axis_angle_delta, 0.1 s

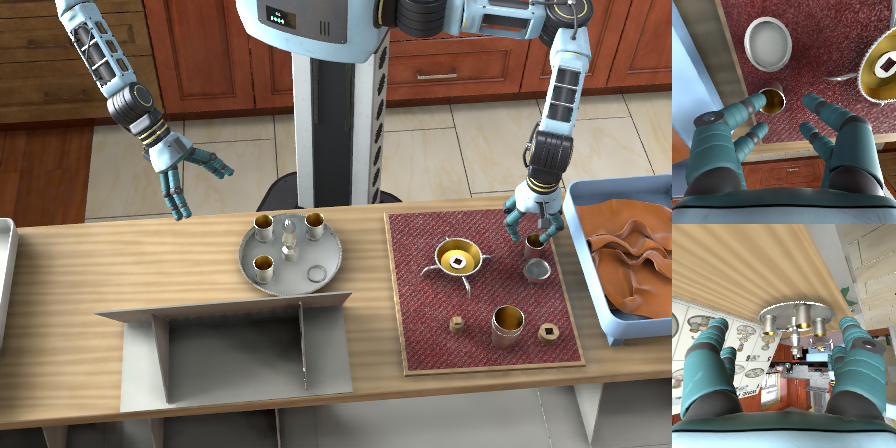R 454 -78 111, 16 69 -71, -97 22 0, 112, tips 19 -66 131, 19 66 131, -19 66 131, -19 -66 131. L 293 551 91, 0 -1 -100, 31 -95 1, 37, tips 19 26 131, 19 -26 131, -19 -26 131, -19 26 131. Base. Camera 1494 602 1525, -58 -22 -78, -36 93 0

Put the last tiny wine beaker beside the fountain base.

right position: 0.0 0.0 0.0; thumb: 0.0 0.0 0.0; index: 0.0 0.0 0.0; middle: 0.0 0.0 0.0; ring: 0.0 0.0 0.0
left position: -0.3 1.3 -0.6; rotation: 0.99 -0.14 0.00 0.4; gripper: 3.6; thumb: 0.0 0.0 0.0; index: 0.0 0.0 0.0; middle: 0.0 0.0 0.0; ring: 0.0 0.0 0.0
base: 0.0 0.0 0.0
